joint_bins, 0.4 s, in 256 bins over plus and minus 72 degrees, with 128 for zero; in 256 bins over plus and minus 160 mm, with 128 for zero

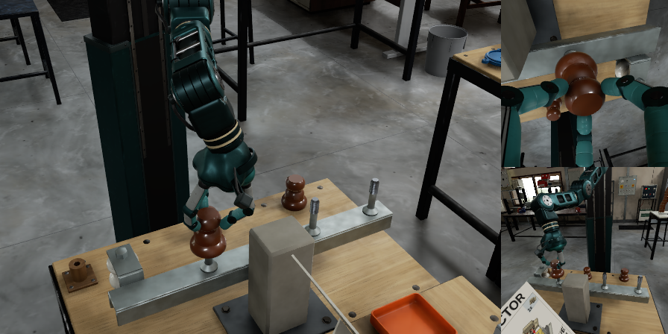R joints 40 51 38 24 -82 106, 508 -346 248, -22 -13 -97, -82 -52 26, 42, tips 0 -29 151, 26 15 152, -26 15 151. Torso joints 823. Base. Camera 1074 -875 878, -55 62 -56, 74 67 1

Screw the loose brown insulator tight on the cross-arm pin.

127 126 131 104 151 211 47 128 128 128 128 128 128 128 128 128 128 128 128 128
